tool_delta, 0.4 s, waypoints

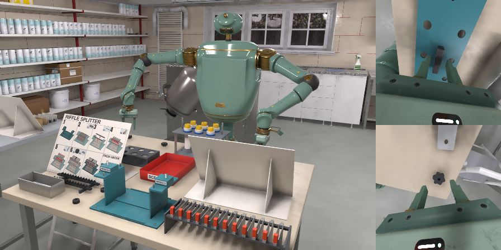R -379 588 2001, 0 100 0, -100 0 -7, 56. L 396 612 1586, 0 100 0, -44 0 -90, 38. Base. Camera 663, 0 27 96, 100 -1 0

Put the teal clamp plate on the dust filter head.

L499499512500500500500 B500500500
